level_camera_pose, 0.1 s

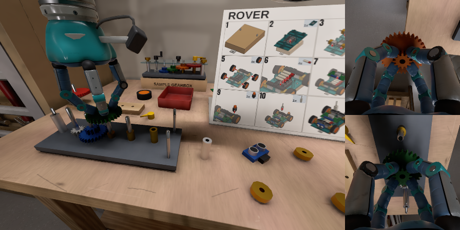R -131 104 206, -1 100 1, -85 0 -53, 18, tips 0 -16 122, 16 0 122, 0 16 123, -16 0 123. L -417 43 214, 0 100 0, 74 0 67, 19, tips 0 16 123, 16 0 123, 0 -16 123, -16 0 122. Base. Head -5 31. Camera 196, 0 52 86, 100 0 0
R467526302499600501415500447018t500500500i500500500m500500500r500500500 L396511303500600500574500567019t500500500i500500500m500500500r500500500 B500500500 E500500

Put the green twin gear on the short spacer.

R467527302499600501415500447004t499515492i480500489m495476486r525500484 L396511303500600500574500567004t501490495i484498492m505519490r514495493 E501500
